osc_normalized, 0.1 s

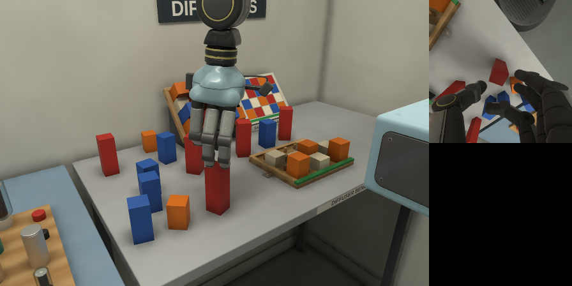R 523 186 1012, 4 7 -100, -69 72 2, 56, tips 0 -41 176, 30 37 178, 0 38 178, -30 -17 149. Base. Camera 22 512 1286, 77 -50 -40, -55 -83 -2

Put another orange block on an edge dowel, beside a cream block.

[-0.004, 0.115, -0.008, 0.001, 0.001, 0.039, 0.27, 0.000, 0.000, 0.000, 0.000, 0.000, 0.000, 0.000, 0.000, 0.000, 0.000, 0.000, 0.000, 0.000, 0.000, 0.000]
